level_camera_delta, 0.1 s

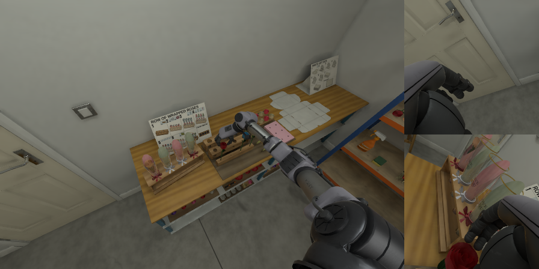R 131 770 531, -2 100 0, -100 -2 -4, 38, tips 15 20 124, 23 74 125, 5 73 125, -11 41 61, -27 39 55. L -475 691 -131, 0 100 0, 74 0 -67, 96, tips 15 12 123, 26 -105 124, 5 -106 125, -16 -106 122, -40 -102 103. Base. Head -48 52. Camera 1024, 0 79 61, 100 0 0

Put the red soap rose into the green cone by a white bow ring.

R500496500500500500485t501504499i500497499m500498500r500500500l500500500 B500500500
